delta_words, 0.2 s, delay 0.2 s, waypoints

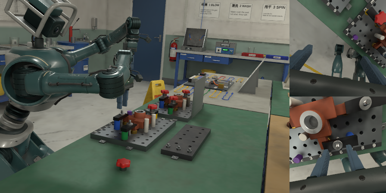R -76 345 1237, 0 100 0, -41 0 -91, 39. L -58 204 1493, 0 100 0, 7 0 -100, 110. Base. Camera 467, 2 24 97, 100 -7 0

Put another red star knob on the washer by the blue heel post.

R right 11 up 19 near 70 tipaway 0 open 24 L right 0 B500500500
